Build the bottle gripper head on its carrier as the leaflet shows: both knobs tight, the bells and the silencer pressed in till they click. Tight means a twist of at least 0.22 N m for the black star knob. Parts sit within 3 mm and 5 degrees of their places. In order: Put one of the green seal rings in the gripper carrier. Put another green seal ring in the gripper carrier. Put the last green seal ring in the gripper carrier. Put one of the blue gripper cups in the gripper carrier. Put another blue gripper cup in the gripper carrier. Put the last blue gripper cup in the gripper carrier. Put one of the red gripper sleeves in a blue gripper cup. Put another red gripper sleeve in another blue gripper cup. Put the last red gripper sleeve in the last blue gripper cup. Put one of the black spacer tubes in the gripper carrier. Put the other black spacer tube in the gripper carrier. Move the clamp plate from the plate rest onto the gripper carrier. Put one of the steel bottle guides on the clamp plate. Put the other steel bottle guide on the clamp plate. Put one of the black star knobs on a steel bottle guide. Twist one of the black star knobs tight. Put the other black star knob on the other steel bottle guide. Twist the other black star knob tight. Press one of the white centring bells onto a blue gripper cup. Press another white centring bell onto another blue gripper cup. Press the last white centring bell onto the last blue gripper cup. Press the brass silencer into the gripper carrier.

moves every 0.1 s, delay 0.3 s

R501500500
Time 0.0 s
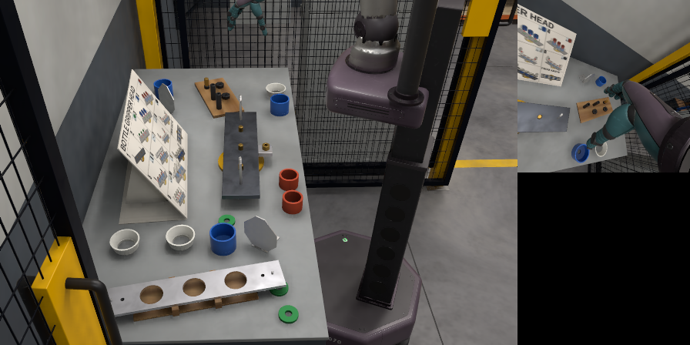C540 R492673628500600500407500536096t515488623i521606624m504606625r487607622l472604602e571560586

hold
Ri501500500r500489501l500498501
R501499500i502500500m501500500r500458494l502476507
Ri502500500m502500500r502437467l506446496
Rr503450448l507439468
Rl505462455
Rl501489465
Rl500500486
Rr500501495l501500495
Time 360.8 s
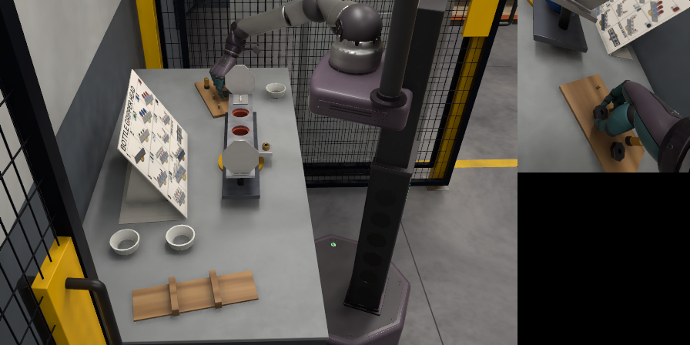C540 R470753668500600500438500421015t515526624i515567625m506545563r490543556l478542551e549662648

R500451489499487500500
R499451488499486500500
R498451488500485500500e495476501
R498452487500485500500
R498452487500485500500
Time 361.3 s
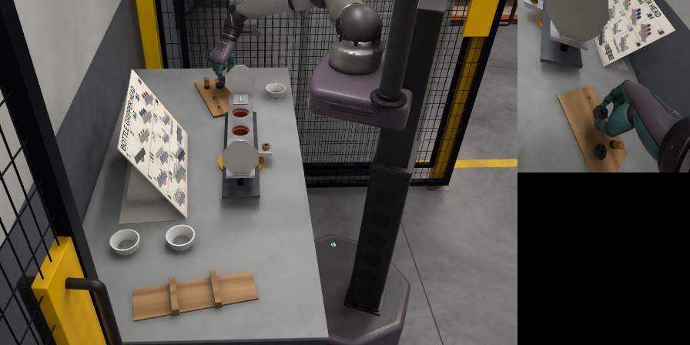C540 R470736666500600500445500416015t515526624i515567625m506545563r490543556l478542551e553651651

R499452486500485500500
R500453485499485500500
R500457484499484499500
R500463482500483499500
R499472479500481500500
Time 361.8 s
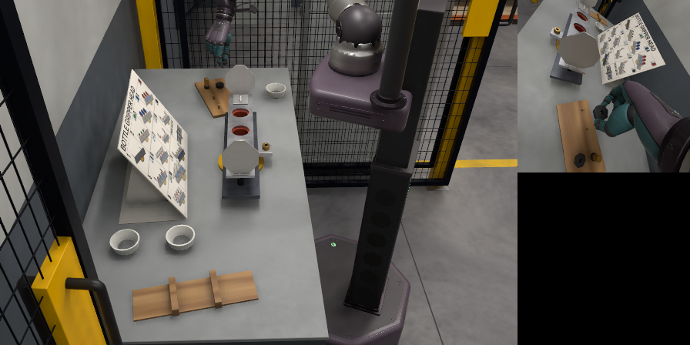C540 R469715662500600500465500406015t515526624i515567625m506545563r490543556l478542551e551640650

R501480477500480500500e490492497
R502486475500479500500
R502490473500478500500
R502492473500477500500
R503492474500477499500
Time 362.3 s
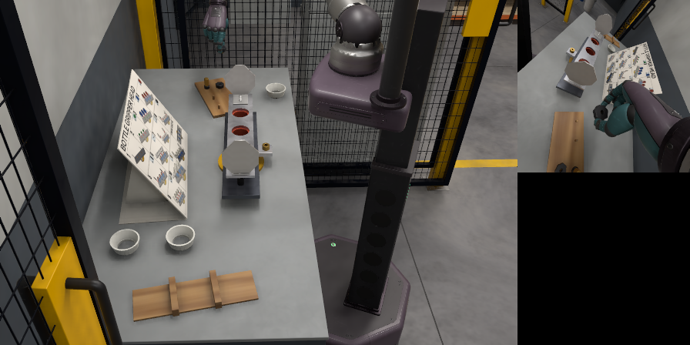C540 R469701654500600500490500400015t515526624i515567625m506545563r490543556l478542551e547631649

R504491474500477499500
R504491474499477500500
R504491474499478500500
R503491474500478500500e488495496
R502491474500478500500
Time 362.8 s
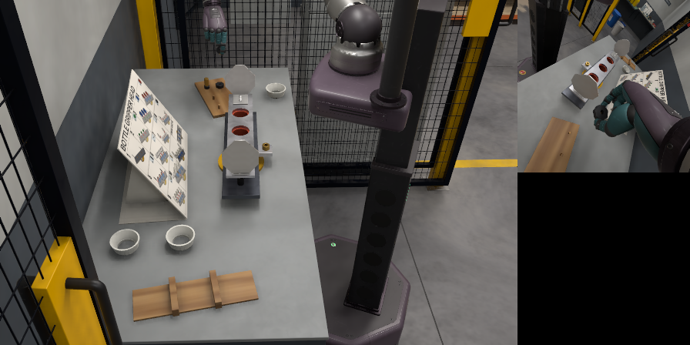C540 R470697643500600500524500403015t515526624i515567625m506545563r490543556l478542551e543628647

R502491473500477500500
R502492473500477500500
R503491472500477500500e485487491
R503492472500477499500e484482489
R503492473500477499500
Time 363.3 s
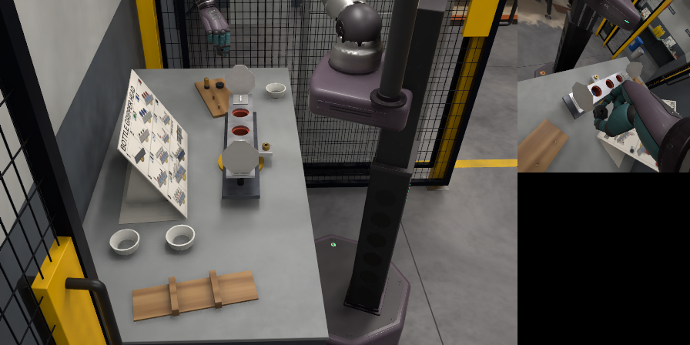C540 R471694633500600500554500416015t515526624i515567625m506545563r490543556l478542551e538625645

R505494476500478500500
R508498480500478500500
R513502484500478500500
R517505487500477500500
R520508489500477500500
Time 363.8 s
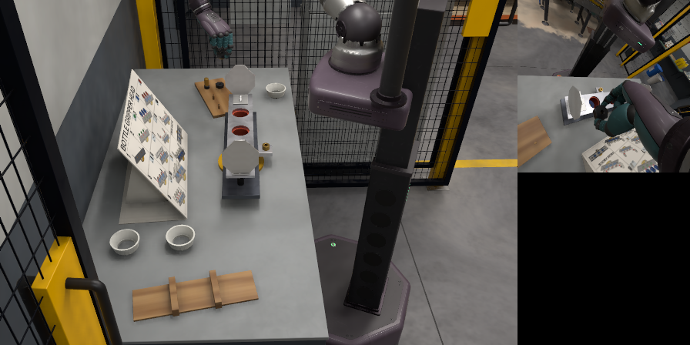C540 R472690622500600500579500439015t515526624i515567625m506545563r490543556l478542551e532619641

R522509491500477500500
R523511492500478500500
R522513493500479499500e505502502
R518518494500482499500
R513525497500486500500
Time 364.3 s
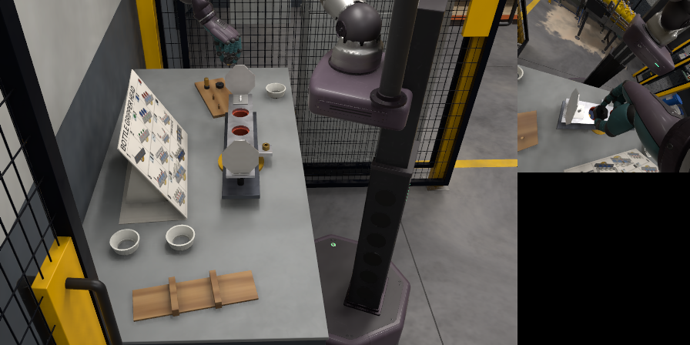C540 R478693616500600500595500468015t515526624i515567625m506545563r490543556l478542551e533617641

R509534501500492500500t502514497
R506540505500496500500e496523505
R503539507
R502535507
R501527506
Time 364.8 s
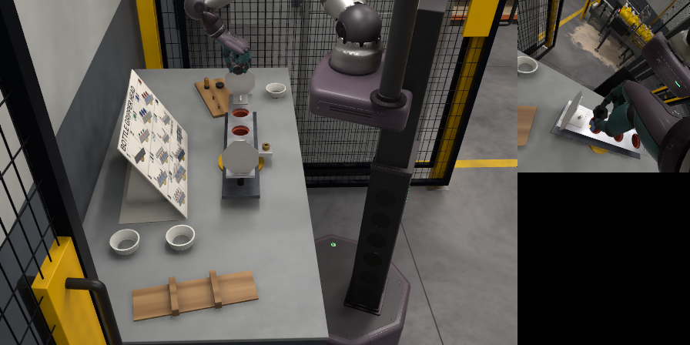C540 R485702614500600500600500493015t515526624i515567625m506545563r490543556l478542551e533620642

R502521504
R502513502
R501506501
hold
hold
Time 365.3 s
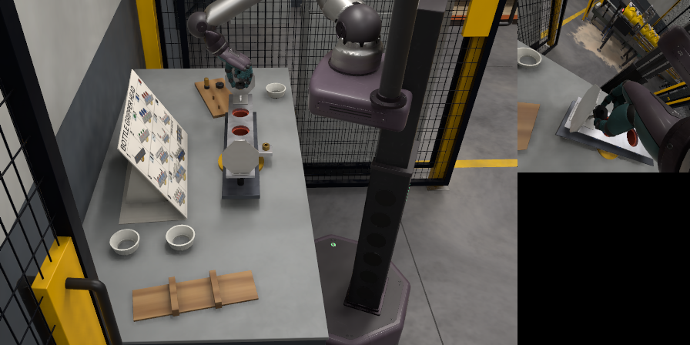C540 R486716617501600500600499494015t516526625i515567625m506545563r490543556l478542551e532628643

hold
R501500498
R500501496
R500503496
R499504497
R500503499
R501503499
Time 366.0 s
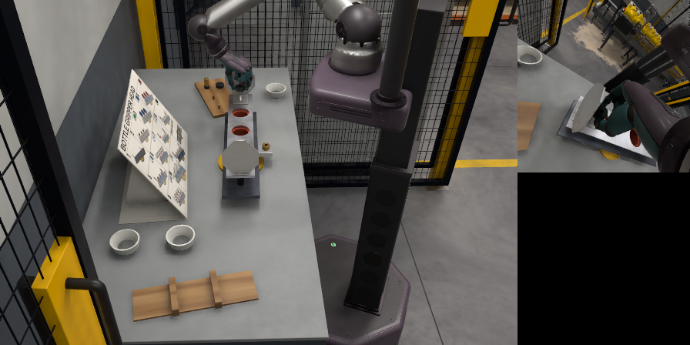C540 R486718617500600500600500494015t516526625i515567625m506545563r490543556l478542551e531628643

hold
hold
hold
hold
R500500500
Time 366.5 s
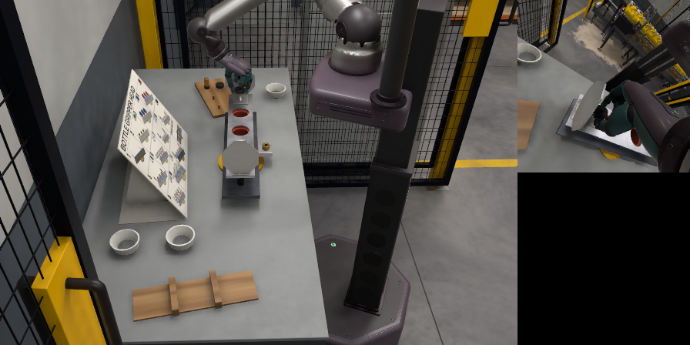C540 R486720617501600500600499494015t516526625i515567625m506545563r490543556l478542551e530629643

hold
R500501499
R501502499
hold
R502501499
R501501499e501504501
R501501500
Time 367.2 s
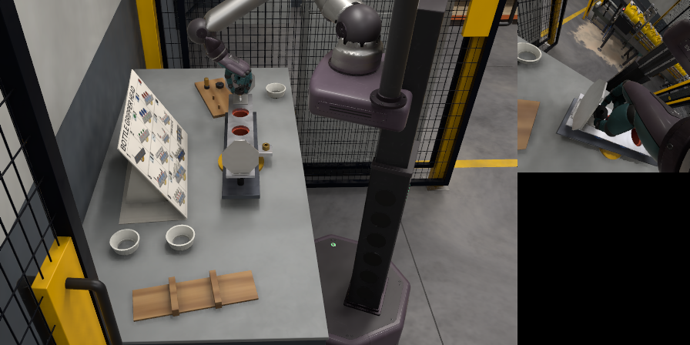C540 R486720617501600500600500494015t516526625i515567625m506545563r490543556l478542551e530630643

R501502500
hold
R502502500
R501503500t500514496
R501504500
